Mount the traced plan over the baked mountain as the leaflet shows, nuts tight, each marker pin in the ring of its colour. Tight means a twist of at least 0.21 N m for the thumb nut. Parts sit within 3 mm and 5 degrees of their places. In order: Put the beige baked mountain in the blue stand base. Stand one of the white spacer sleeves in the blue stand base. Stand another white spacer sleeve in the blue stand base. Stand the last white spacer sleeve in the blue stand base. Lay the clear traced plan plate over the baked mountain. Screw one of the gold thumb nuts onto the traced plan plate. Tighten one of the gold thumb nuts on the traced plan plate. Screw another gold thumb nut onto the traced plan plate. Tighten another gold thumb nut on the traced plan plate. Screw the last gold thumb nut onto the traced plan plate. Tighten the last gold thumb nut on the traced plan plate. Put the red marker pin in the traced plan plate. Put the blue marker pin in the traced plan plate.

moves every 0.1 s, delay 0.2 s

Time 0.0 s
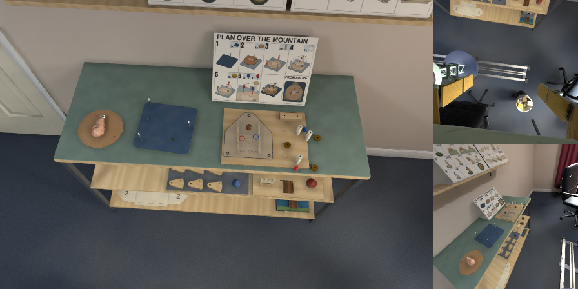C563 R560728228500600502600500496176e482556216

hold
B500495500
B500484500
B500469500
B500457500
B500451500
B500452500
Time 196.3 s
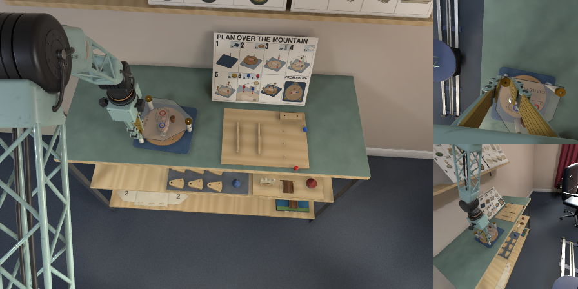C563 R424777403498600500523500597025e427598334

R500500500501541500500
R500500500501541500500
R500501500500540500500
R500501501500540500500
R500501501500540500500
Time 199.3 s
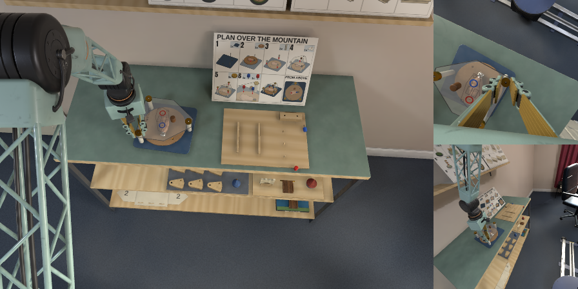C563 R428777400501600498403500476025e427598334

R500500500500500500509
hold
hold
hold
hold
R500500500500495500500
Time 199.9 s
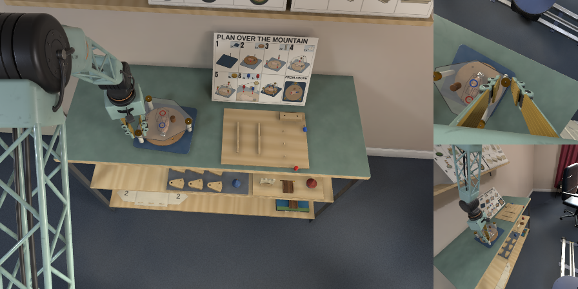C563 R428777400501600498403500476034e427598334

R500500500500479500500
R500500500500465500500
R500500500500460500500
R500500500500459500500
R500500500500460500500
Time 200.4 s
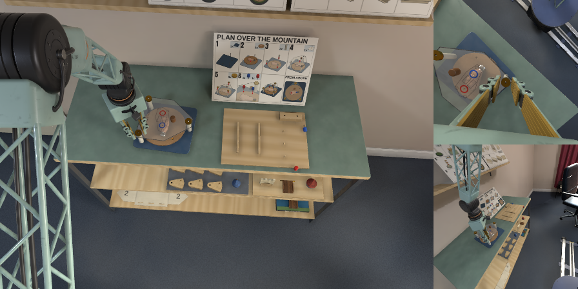C563 R429777400502600499428500430034e427598334

R500500500500460500500
R500500500500460500500
R500500500500460500500
R500500500500459500500
R500500500500459500500
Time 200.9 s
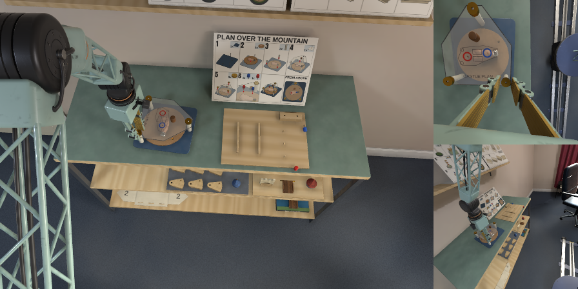C563 R430777402502600500490500400034e427598334

R500500500500460499500
R500500500500460499500
R500500500500460500500
R500500500499460500500
R500500500499460500500
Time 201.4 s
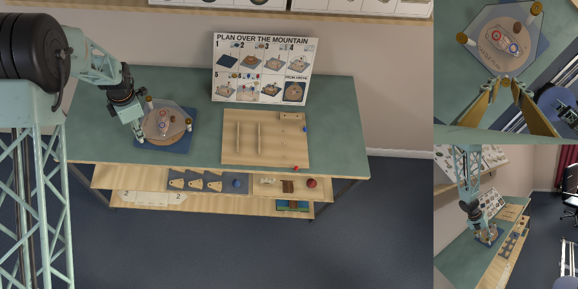C563 R429777404502600502563500423034e427598334

R500500500500460500500
R500500500500460500500
R500500500500460500500
R500501500500460500500
R500500500500460500500
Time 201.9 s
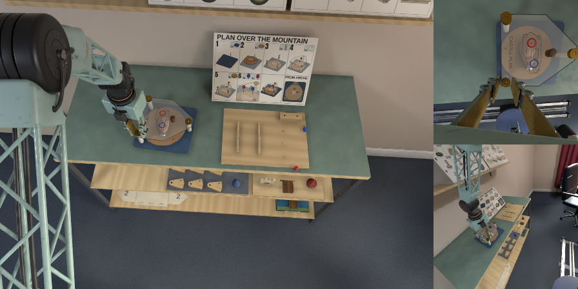C563 R427777405500600502599500490034e427598334

R500500500500460500500
R500500500500460500500
R500499500500460500500
R500499500500460500500
R500500500500459500500
